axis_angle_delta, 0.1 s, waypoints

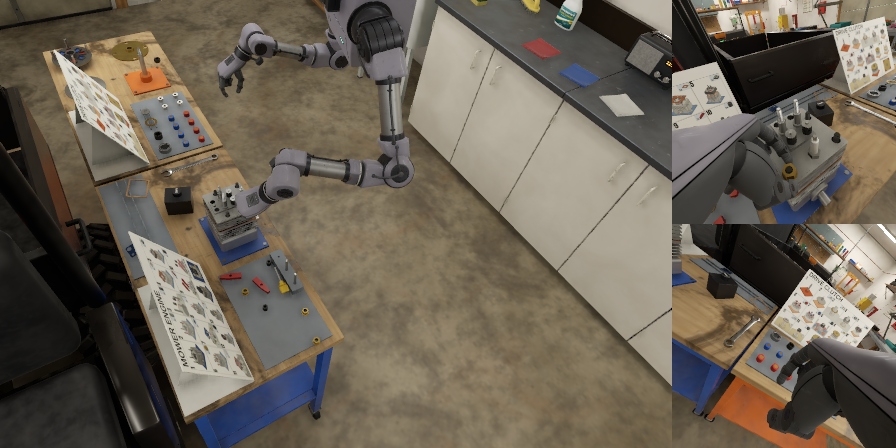R 380 -269 158, -1 0 -100, 98 17 -1, 19, tips 15 22 124, 23 71 125, 5 43 74, -11 40 66, -27 37 60. L 417 309 168, -9 -41 -91, -100 0 10, 10, tips 15 -29 124, 22 -64 125, 5 -44 65, -12 -42 58, -27 -39 53. Base. Camera 526 1228 1256, -25 -57 -78, -95 29 9

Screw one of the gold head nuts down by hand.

right position: 0.0 0.0 0.1; rotation: 0.52 0.16 -0.84 0.5; gripper: 2.0; thumb: 0.0 0.0 -0.1; index: -0.1 0.0 0.0; middle: 0.0 0.0 -0.2; ring: 0.0 0.0 -0.2; little: 0.0 0.0 -0.1
left position: 0.0 -0.1 0.0; rotation: 0.00 0.00 1.00 7.7; gripper: 0.9; thumb: 0.0 0.1 0.0; index: 0.0 0.0 0.0; middle: 0.0 0.0 0.8; ring: 0.0 0.1 0.7; little: 0.0 0.2 0.5
base: 0.0 0.1 0.0
